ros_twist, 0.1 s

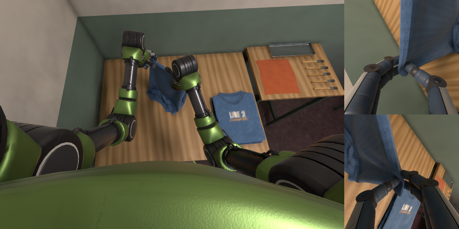R 538 -26 286, 58 -22 -79, 60 -54 59, 0, tips 0 -12 145, 12 5 148, -12 5 147. L 653 152 285, 58 -32 -75, -59 47 -66, 1, tips 0 12 145, 12 -6 148, -12 -6 147. Base. Camera 89 5 980, 35 2 -94, 7 -100 0

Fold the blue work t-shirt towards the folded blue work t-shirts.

right_twist: {linear: {x: 0.112, y: -0.056, z: 0.072}, angular: {x: -0.13, y: -0.20, z: 0.32}}
right_gripper: {position: 0.000}
right_thumb: {thumb_x: 0.000, thumb_y: 0.000, thumb_z: 0.000}
right_index: {index_x: 0.000, index_y: 0.000, index_z: 0.000}
right_middle: {middle_x: 0.000, middle_y: 0.000, middle_z: 0.000}
left_twist: {linear: {x: 0.048, y: -0.030, z: 0.074}, angular: {x: -0.12, y: -0.15, z: 0.33}}
left_gripper: {position: 0.000}
left_thumb: {thumb_x: 0.000, thumb_y: 0.000, thumb_z: 0.000}
left_index: {index_x: 0.000, index_y: 0.000, index_z: 0.000}
left_middle: {middle_x: 0.000, middle_y: 0.000, middle_z: 0.000}
cmd_vel: {linear: {x: 0.000, y: 0.000}, angular: {z: 0.00}}
